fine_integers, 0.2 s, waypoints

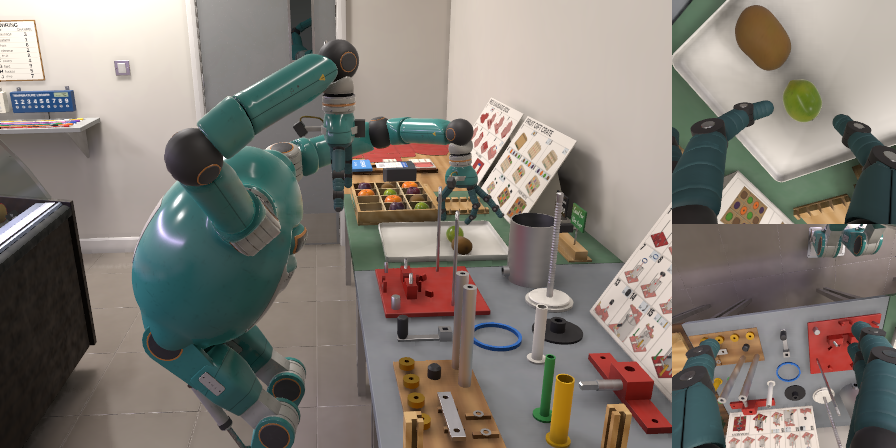R 288 -351 307, 0 0 -100, 0 100 0, 126, tips 0 -75 146, 12 74 147, -12 74 147. L 595 172 78, 8 -5 -100, -85 52 -9, 102, tips 0 58 145, 12 -18 147, -12 -103 128. Base. Camera 345 -1449 629, -6 94 -33, 100 5 -2
28799,-35076,30726,-4,31413,-8,12610,0,-7489,14559,1151,7363,14674,-1152,7363,14674,59518,17219,7796,-15156,27006,-1241,10203,0,5839,14509,1151,-1822,14654,-1152,-10325,12794,0,0,0

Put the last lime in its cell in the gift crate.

28773,-35042,30743,-6,31410,3,12610,0,-7487,14559,1151,7360,14675,-1152,7360,14675,59664,17043,7497,-15092,27009,-1306,10225,0,5845,14508,1151,-1864,14613,-1152,-10330,12788,6,-1,-4
